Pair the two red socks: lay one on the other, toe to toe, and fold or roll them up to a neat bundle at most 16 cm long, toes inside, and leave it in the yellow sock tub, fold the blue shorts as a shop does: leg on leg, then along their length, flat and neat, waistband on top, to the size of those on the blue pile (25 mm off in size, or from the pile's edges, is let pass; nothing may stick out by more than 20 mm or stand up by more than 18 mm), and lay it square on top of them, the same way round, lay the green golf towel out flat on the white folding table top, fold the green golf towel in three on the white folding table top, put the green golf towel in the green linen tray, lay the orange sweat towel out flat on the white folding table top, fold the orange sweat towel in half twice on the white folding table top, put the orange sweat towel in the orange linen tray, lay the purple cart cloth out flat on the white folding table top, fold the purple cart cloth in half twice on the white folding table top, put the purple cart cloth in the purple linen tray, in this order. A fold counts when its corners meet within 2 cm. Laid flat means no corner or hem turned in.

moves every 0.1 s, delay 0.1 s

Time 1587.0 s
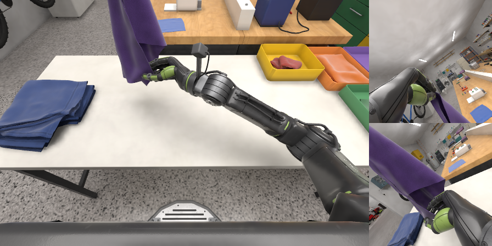C555 R474573350402522501501501600015t515533624i521562625m504562626r487561621l472562609e586591298 L467485361501557582500582443000t513461625i521449626m503450626r487453621l472451609e399507285 E500555

Rt501506498i500496499m500497499
Rt500505500i500494500m500494500r500496500l500495500
Ri500495500m500495500
Ri500496500m500495500r500496500l500495500
Rt500504500i500494500m500494500r500496500l500495500
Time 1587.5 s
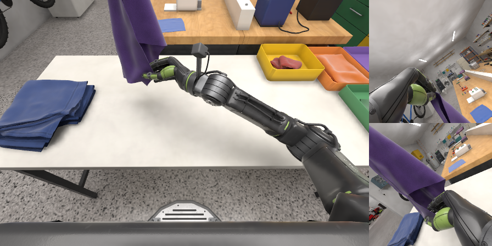C555 R474573350402522501501501600004t515537624i521556625m504556626r487557621l472558609e586591298 L467485361501557582500582443000t513461625i521449626m503450626r487453621l472451609e399507285 E500555

Rt500505500r500496500l500495500
Rt500505500i500494500m500495500r500495500l501495500
Rt500506500i500494498m500494499r500495500l501495500
Rt500507499r500495500
Rt500506498m500497498r500495500
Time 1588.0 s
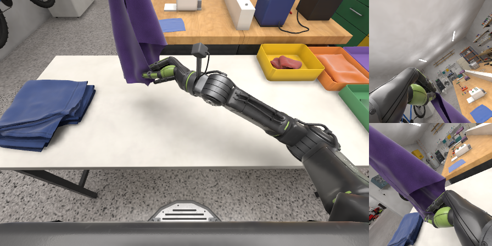C555 R474573350402522501501501600000t515538626i521550626m504550626r487551621l473551609e586591298 L467485361501557582500582443000t513461625i521449626m503450626r487453621l472451609e399507285 E500555

Rt501513496i499493498m501496498r500497500
Rt502519493i499491496m501495497
Rt502521493i499490496m501494498
Rm500494497
hold
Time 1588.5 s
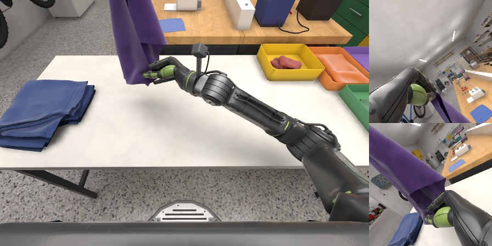C555 R474573350402522501501501600000t515539626i523550626m504550626r487547622l473549609e586591298 L467485361501557582500582443000t513461625i521449626m503450626r487453621l472451609e399507285 E500555

hold
hold
hold
hold
hold
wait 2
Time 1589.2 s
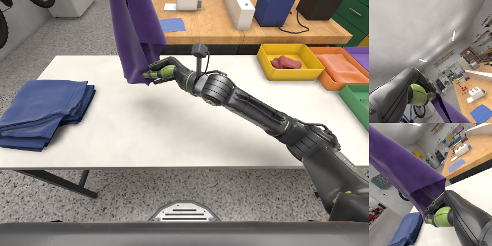C555 R474573350402522501501501600000t516540626i523550626m503549626r487547622l473549609e586591298 L467485361501557582500582443000t513461625i521449626m503450626r487453621l472451609e399507285 E500555

hold
R502499499501499499500 L500499498
R509499498501499497500e511490502 L499503496498499500500
R517498497501500494500e518484501 L498507494496499500500
R526496496501501491500e525478500 L496512492494500501500
R532494495502500488500 L494516490492500501500
